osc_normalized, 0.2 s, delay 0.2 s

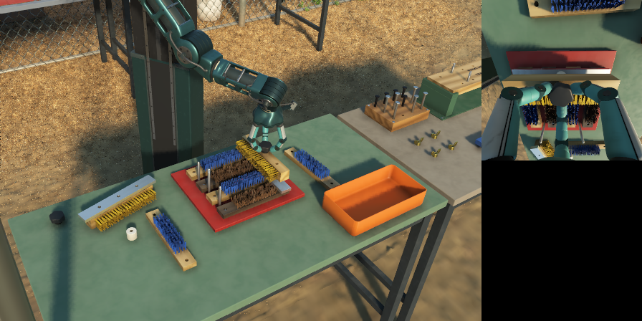R 72 454 127, 0 0 -100, 91 42 0, 32, tips 0 -26 151, 21 12 150, -20 12 151. Base. Camera 1284 864 1044, -74 -30 -61, -40 92 4

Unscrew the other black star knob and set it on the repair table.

[0.000, -0.001, 0.001, 0.006, 0.002, -0.239, 0.53, 0.000, -0.020, 0.007, 0.022, 0.013, 0.009, -0.022, 0.013, 0.009, 0.000, 0.000, 0.000]
